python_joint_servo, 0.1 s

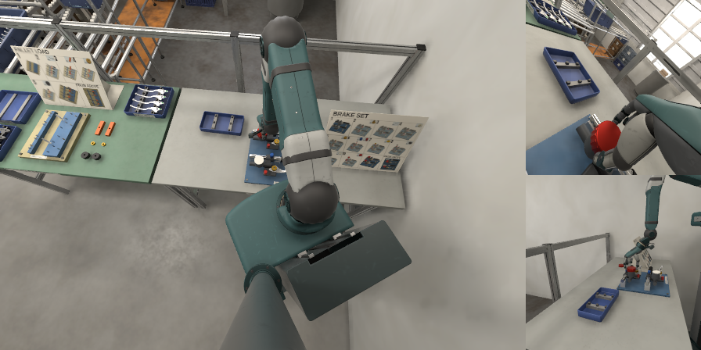R joints 14 61 118 -36 0, 523 -96 129, 0 0 -100, 97 -24 0, 33, tips 15 12 125, 16 76 125, 6 45 63. Torso joints 925. Base. Head -25 68. Camera -9 149 1002, 34 -16 -93, -42 -91 0
arm.servo_j([0.238, 1.066, 2.060, -0.634, 0.000])
arm.gripper.move(0.033)
arm.move_thumb(0.015, 0.012, 0.125)
arm.move_index(0.016, 0.076, 0.125)
arm.move_middle(0.006, 0.045, 0.063)
torso.move(0.925)
base.move(0.000, 0.000, 0.000)
head.move(-0.437, 1.188)

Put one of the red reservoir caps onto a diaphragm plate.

arm.servo_j([0.237, 1.085, 2.048, -0.642, 0.000])
arm.gripper.move(0.018)
arm.move_thumb(0.016, 0.026, 0.123)
arm.move_index(0.017, 0.062, 0.123)
arm.move_middle(0.006, 0.044, 0.063)
